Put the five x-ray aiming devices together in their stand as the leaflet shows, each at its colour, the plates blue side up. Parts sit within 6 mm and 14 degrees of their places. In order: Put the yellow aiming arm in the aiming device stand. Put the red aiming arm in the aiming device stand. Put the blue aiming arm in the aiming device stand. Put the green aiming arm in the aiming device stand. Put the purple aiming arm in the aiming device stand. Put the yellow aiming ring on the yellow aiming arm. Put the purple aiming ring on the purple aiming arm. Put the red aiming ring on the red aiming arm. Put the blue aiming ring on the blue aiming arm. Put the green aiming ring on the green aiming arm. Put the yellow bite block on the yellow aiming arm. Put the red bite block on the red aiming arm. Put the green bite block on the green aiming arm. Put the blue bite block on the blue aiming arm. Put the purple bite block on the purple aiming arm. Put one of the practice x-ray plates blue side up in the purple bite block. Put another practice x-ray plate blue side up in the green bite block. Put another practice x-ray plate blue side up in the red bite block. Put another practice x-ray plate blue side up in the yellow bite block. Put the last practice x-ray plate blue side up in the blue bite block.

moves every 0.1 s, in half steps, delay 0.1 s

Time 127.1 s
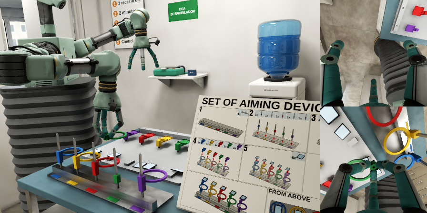C512 R451570479487599500401487511015t500484645i512507645m486508645e399507440 L476524608500600500508500400142t500582647i571459647m429459647e450473673

R533460385
R533460385
R533460385498502500500
R534460387
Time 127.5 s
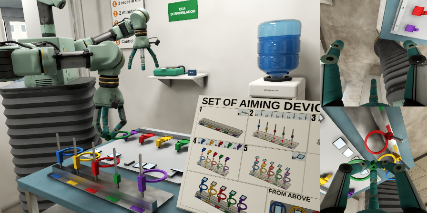C512 R458563455488599500401488511015t500484645i512507645m486508645e396504440 L476524608500600500508500400142t500582647i571459647m429459647e450473673

R532460388t500505498i495497497m505496497
R530464398i494496497m506495497
R525466409499500498500t500506497i493496496m507495496
R519474431i494496497
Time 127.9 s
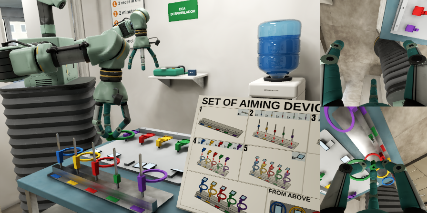C512 R463557438488599500402488512015t500484645i512507645m486507645e400505440 L476524608500600500508500400142t500582647i571459647m429459647e450473673

R513480450m507496497
R507488473
Rt500503499i497498499m504498499
Rm504498498
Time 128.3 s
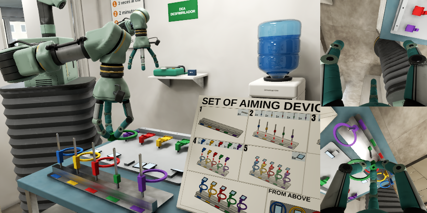C512 R466554427489599500401489512014t500484645i512507645m486507645e404505442 L476524608500600500508500400142t500582647i571459647m429459647e450473673

R497496503498500500500
hold
hold
hold
